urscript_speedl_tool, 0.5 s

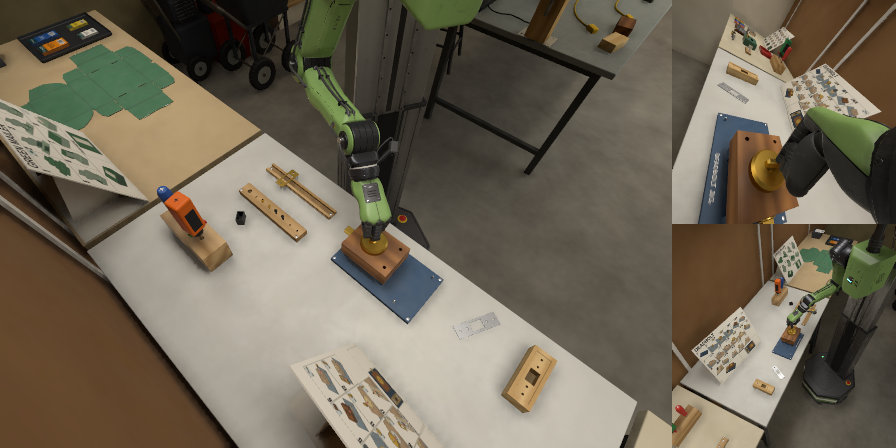R 94 677 412, 0 99 -15, 26 -15 -95, 0, tips 21 44 80, 17 48 124, 6 44 75, -10 40 66. Base. Camera 806, 0 84 54, 100 -1 0

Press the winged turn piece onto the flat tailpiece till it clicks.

speedl(in_tool([0.001, 0.000, 0.011, 0.00, 0.00, 0.00]), a=5)
rq_move(255)
set_thumb([0.000, 0.000, 0.000])
set_index([-0.001, 0.002, 0.000])
set_middle([0.000, 0.000, 0.000])
set_ring([0.000, 0.000, 0.000])
set_base([0.000, 0.000, 0.000])
